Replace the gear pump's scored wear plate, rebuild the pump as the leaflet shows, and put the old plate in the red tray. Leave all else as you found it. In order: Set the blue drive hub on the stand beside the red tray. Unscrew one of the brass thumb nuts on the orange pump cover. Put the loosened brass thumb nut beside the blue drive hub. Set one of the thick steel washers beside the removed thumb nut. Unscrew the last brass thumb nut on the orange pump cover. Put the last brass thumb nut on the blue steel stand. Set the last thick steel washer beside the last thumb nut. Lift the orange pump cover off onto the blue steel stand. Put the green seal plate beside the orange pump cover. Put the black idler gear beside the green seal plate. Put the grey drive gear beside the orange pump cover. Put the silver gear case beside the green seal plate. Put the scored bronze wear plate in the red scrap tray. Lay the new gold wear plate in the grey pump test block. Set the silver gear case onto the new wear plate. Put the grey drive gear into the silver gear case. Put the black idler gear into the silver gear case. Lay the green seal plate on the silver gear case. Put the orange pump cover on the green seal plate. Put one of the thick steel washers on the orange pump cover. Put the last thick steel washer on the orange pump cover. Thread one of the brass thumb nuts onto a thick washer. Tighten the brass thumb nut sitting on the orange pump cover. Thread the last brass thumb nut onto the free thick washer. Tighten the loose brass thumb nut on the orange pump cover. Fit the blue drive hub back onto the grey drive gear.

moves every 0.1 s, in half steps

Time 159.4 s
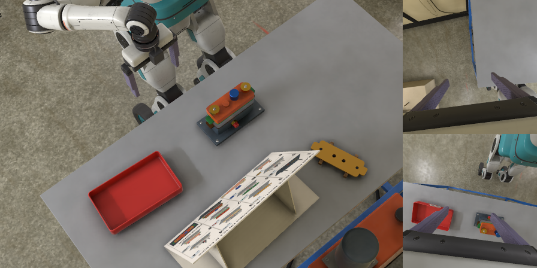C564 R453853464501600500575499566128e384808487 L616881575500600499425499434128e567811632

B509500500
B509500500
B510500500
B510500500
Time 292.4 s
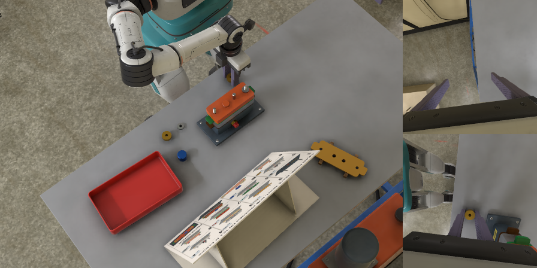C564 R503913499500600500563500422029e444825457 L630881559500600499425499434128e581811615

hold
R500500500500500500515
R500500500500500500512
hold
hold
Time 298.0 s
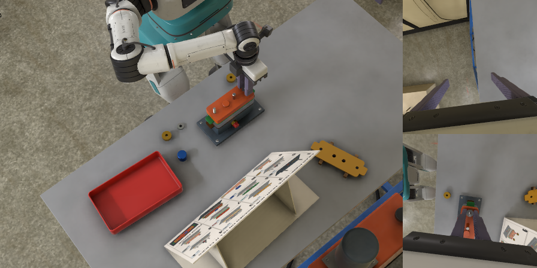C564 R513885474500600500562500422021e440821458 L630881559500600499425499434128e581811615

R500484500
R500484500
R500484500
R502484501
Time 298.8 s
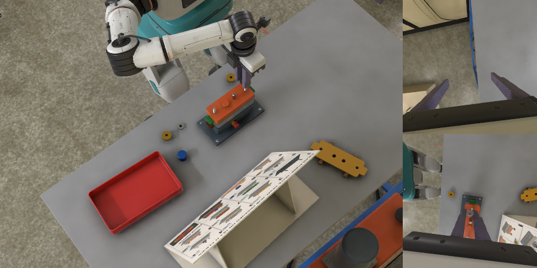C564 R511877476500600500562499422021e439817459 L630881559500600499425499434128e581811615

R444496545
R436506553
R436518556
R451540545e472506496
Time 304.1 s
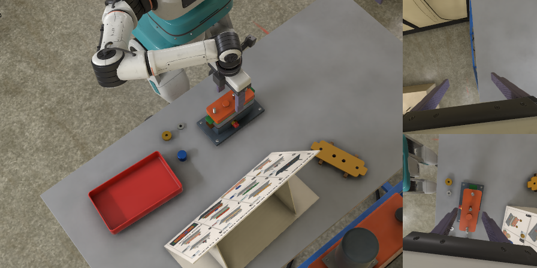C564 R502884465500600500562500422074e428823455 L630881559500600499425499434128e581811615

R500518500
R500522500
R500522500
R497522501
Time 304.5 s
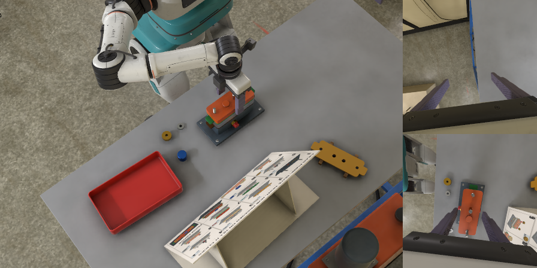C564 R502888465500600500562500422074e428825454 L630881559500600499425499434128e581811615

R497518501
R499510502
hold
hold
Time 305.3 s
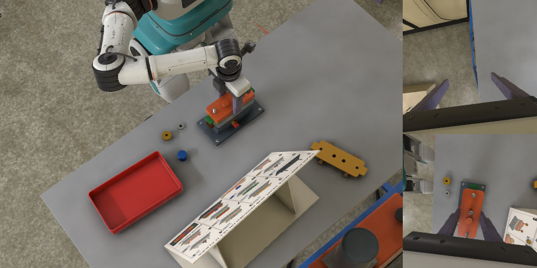C564 R502891465500600500563500422056e428826454 L630881559500600499425499434128e581811615

R499500502500500500490
R499500502500500500490
R500500500500500500490
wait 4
R500494500
R502490501
R501484503
R499480502
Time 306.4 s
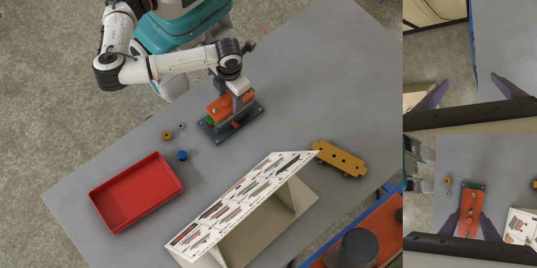C564 R502890465500600500563500422056e428825454 L630881559500600499425499434128e581811615

R499480502
R499480502e500486507
R499480502
R499478502
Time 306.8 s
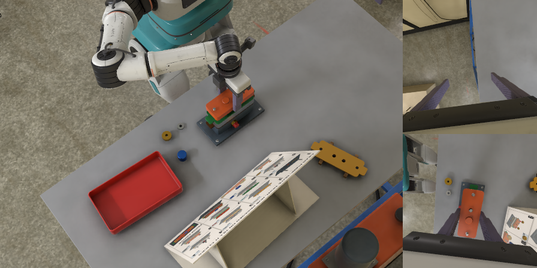C564 R502886465500600500563500422056e428823455 L630881559499600499425499434128e581811615

R499474502
R499474502
R499476502
R499478502
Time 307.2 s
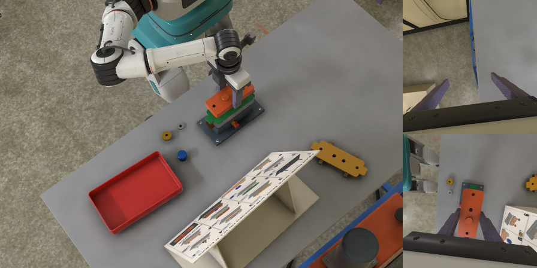C564 R502881465500600500563500422056e428822456 L630881559500600499425499434128e581811615

R501480503
R501484503
R501486498
R499488497
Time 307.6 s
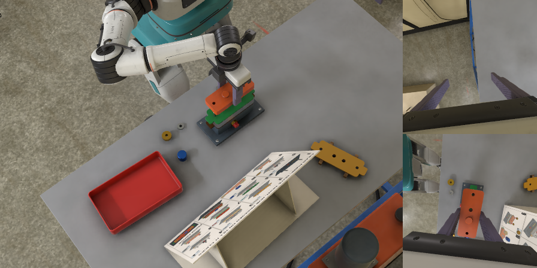C564 R502878465500600500563500422056e428820457 L630881559500600499425499434128e581811615

hold
R500496500
hold
hold
R509482504
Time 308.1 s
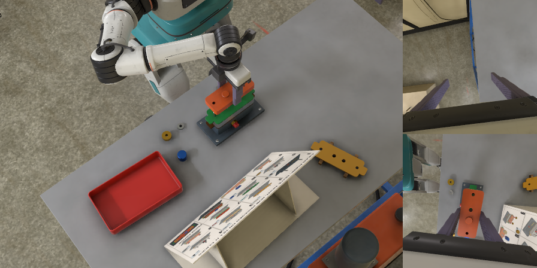C564 R502877465500600500563500422056e428820457 L630881559500600499425499434128e581811615

R522470507
R544474513
R566486517
R577494522
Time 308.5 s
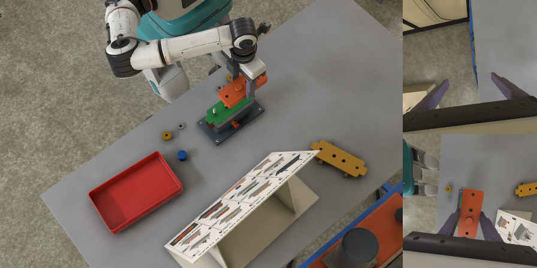C564 R513872468500600500563500422056e438818459 L630881559500600499425499434128e581811615

R577496525e573488524
R578498523
R579498521
R579498521
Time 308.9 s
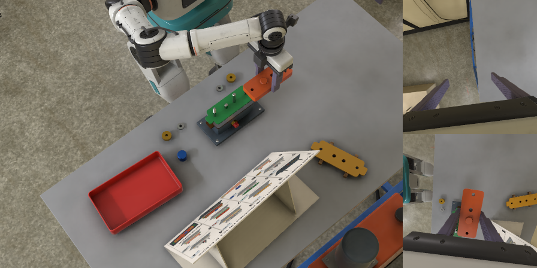C564 R531872473499600500563500422056e456816465 L630881559500600499425499434128e581811615

R577498522
R576500524
R576506524
R572518521
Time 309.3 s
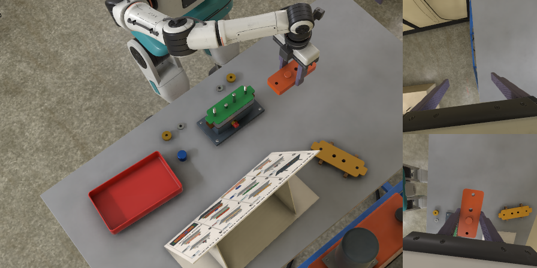C564 R548874478500600500563500422056e473819475 L630881559500600499425499434128e581811615

R564534519
R551550514
R537564510
R519572503
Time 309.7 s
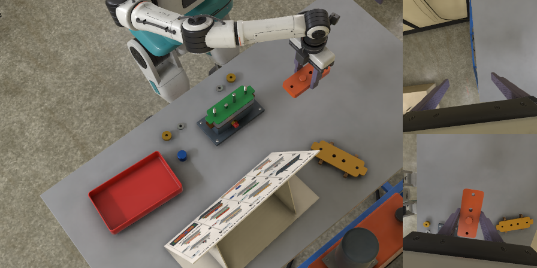C564 R558886481500600500563500422056e484826482 L630881559500600499425499434128e581811615

R507576500
R502574497
R500570500500502500500e501526488
R500560500
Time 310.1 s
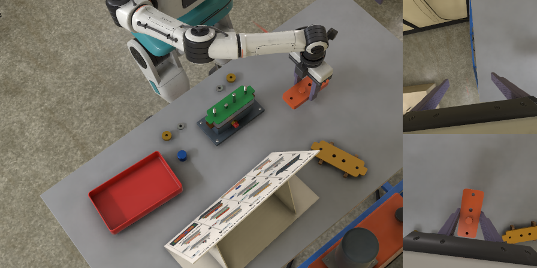C564 R559903481500600500562500422056e484834479 L630881559500600499425499434128e581811615

R500548500
R498536499
R498526499
R498514499
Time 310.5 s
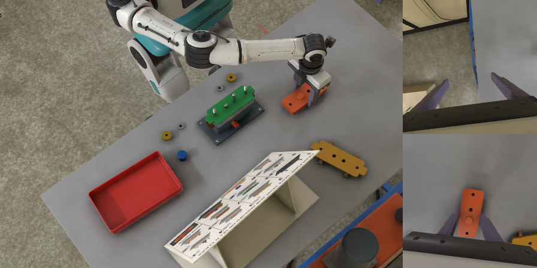C564 R559911481500600500562500422056e484838477 L630881559500600499425499434128e581811615

R498508499
hold
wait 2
R500502500500500500518
hold
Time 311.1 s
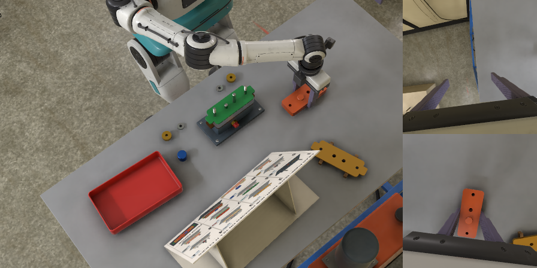C564 R559912481500600500562500422056e484838477 L630881559500600499425499434128e581811615

hold
hold
hold
hold
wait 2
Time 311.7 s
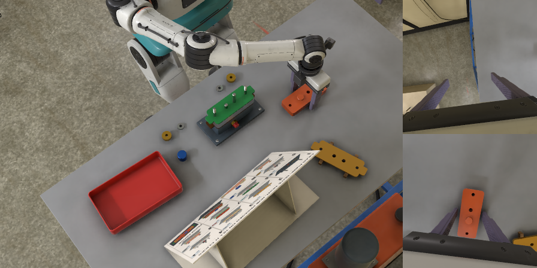C564 R559912481500600500562500422074e484838477 L630881559500600499425499434128e581811615

R499478502
R499456502
R499436502
R501424503
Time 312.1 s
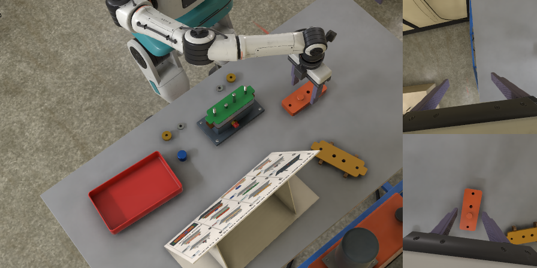C564 R558901481500600500562500422074e484834478 L630881559500600499425499434128e581811615

R498416499
R491414496
R476418493
R459428490
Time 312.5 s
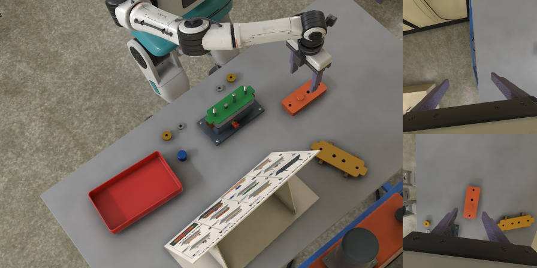C564 R555883480500600499562499422074e481826479 L630881559499600499425499434128e581811615

R440446482e443458467
R424464476
R417482476
R415496477
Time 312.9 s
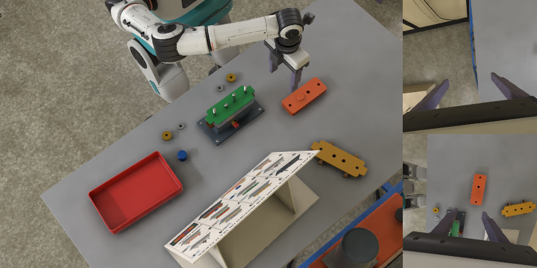C564 R538876475501600499562499422074e466818470 L630881559499600499425499434128e581811615

R415500477
R413500476
R413502476
R415500477e418498475
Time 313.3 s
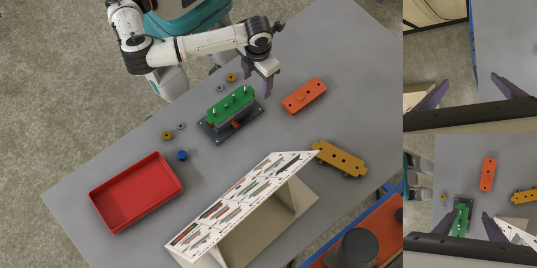C564 R519876470501600499562499422074e447818461 L630881559499600499425499434128e581811615

R415502477
R417508476
R437528482
R462544489
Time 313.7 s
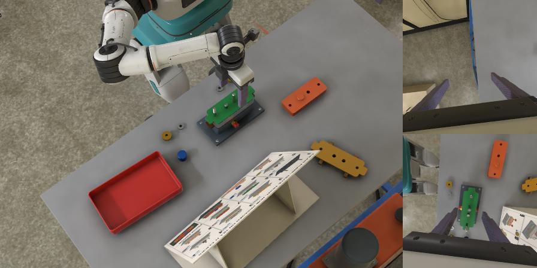C564 R503880466501600499562499422074e430820457 L630881559500600499425499434128e581811615

R484548492
R496542495
R500534500
R500522500
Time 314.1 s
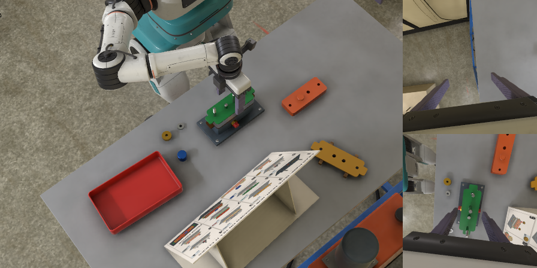C564 R502888465500600500562500422074e428824455 L630881559500600499425499434128e581811615

R500510500
hold
hold
R500500500
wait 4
R500506500
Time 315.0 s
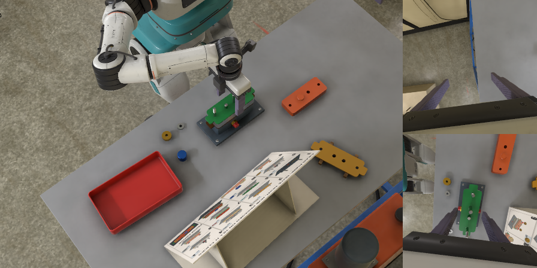C564 R502889465500600500562500422074e428825454 L630881559500600499425499434128e581811615

R500510500
R500512500
R500512500
R498510499500498500500
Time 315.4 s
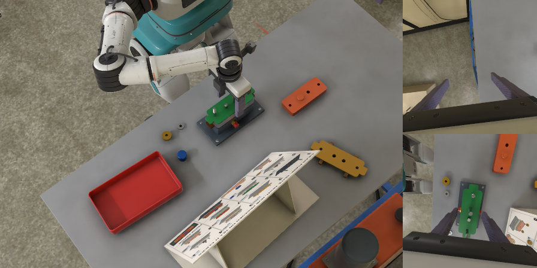C564 R502892465500600500562500422074e428826454 L630881559500600499425499434128e581811615

hold
R500502500e501494503
hold
hold
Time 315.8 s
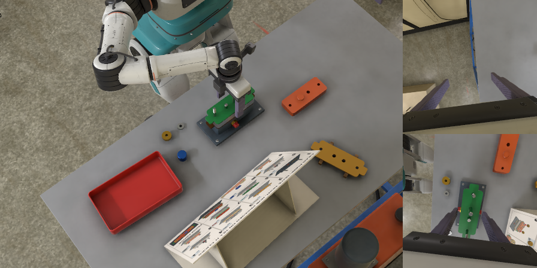C564 R502893465500600500563500422074e428826454 L630881559500600499425499434128e581811615

hold
R500500500500500500460
R500500500500500500460
R500500500500500500460
hold
R500500500500500500460
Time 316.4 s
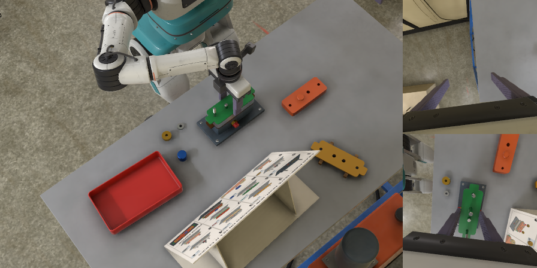C564 R502893465500600500563500422055e428826454 L630881559500600499425499434128e581811615

R500500500500500500490
R500500500500500500490
R500500500500502500490
hold
R500500500500500500500
hold
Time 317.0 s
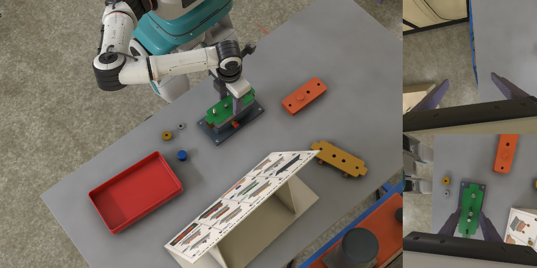C564 R502893465500600500563500422055e428826454 L630881559500600499425499434128e581811615

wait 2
R500496500
R500492500
R500488500
R500488500
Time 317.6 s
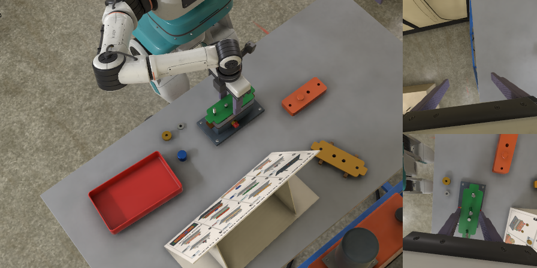C564 R502891465500600500563500422055e428825454 L630881559500600499425499434128e581811615

R502486501
R501484503
R499482502
R500482500
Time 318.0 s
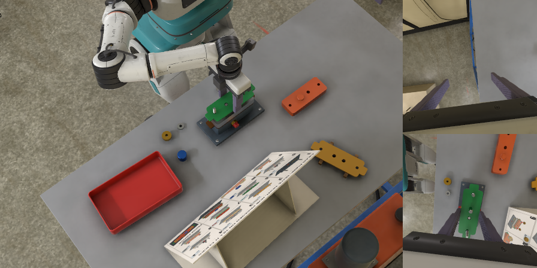C564 R502888465500600499563500422055e428824455 L630881559500600499425499434128e581811615

R500482500
R500482500
R500482500
R499482502
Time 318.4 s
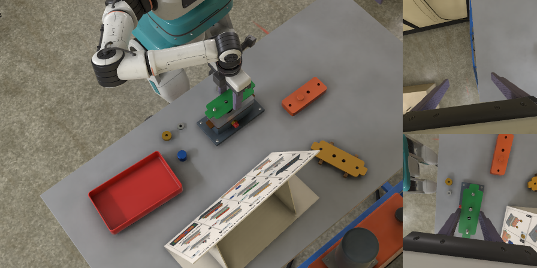C564 R502884465500600500563500422055e428823455 L630881559500600499425499434128e581811615

R499482502
R500482500
R500484500
R500486500
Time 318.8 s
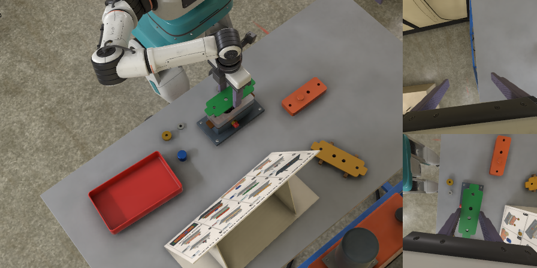C564 R502880465500600500563500422055e428821456 L630881559500600499425499434128e581811615

R500488500
R499490502
R499494502
R500498500
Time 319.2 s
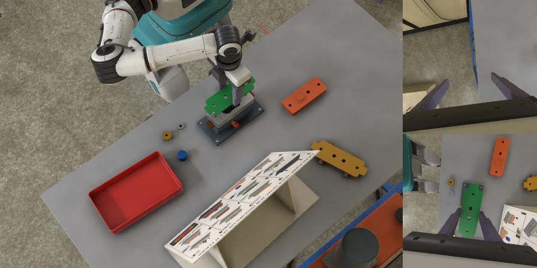C564 R502878465500600500563500422055e428821456 L630881559500600499425499434128e581811615

hold
hold
R504484505
R514470512
R533476527e533478515
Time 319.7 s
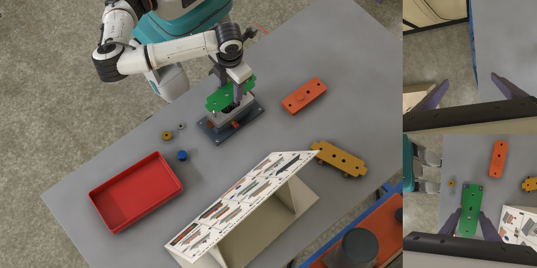C564 R503875466500600500563500422055e430819457 L630881559500600499425499434128e581811615

R549492542
R557500548
R562502548
R562502548
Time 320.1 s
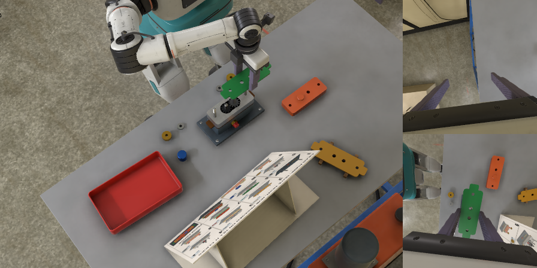C564 R515874476499600500563500422055e443816461 L630881559500600499425499434128e581811615

R561500550
R561500550e561488531
R561498550
R559500551
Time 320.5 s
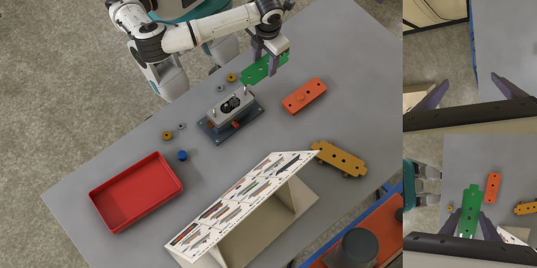C564 R529874487499600500563500422055e457814468 L630881559500600499425499434128e581811615

R558504550
R556520546
R550536540
R534556528
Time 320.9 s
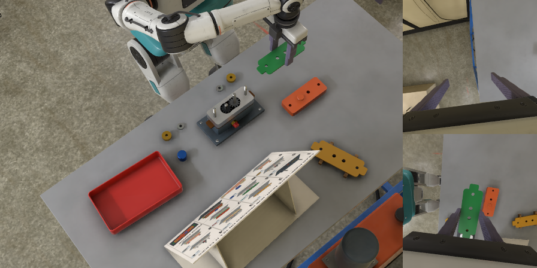C564 R541878497499600499563500422055e470816475 L630881559500600499425499434128e581811615

R519570515
R507574504
R501574503e505524489
R500572500
